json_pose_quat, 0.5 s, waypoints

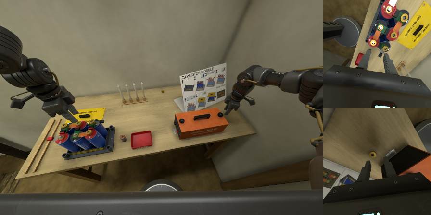R 586 -452 92, -1 1 -100, -93 36 1, 37. L 405 372 296, 0 1 -100, 92 39 0, 37. Base. Camera 128 -2 674, 65 -1 -76, -1 -100 0
{"right": {"position": [0.586, -0.452, 0.092], "rotation": [0.004, 0.567, -0.824, -0.006], "gripper": 0.037}, "left": {"position": [0.405, 0.372, 0.296], "rotation": [0.002, -0.554, -0.833, -0.002], "gripper": 0.037}, "base": [0.000, 0.000, 0.000]}

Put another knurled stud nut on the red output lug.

{"right": {"position": [0.604, -0.457, 0.047], "rotation": [0.001, 0.572, -0.820, -0.002]}, "left": {"position": [0.404, 0.370, 0.298], "rotation": [0.003, -0.556, -0.831, -0.001]}}
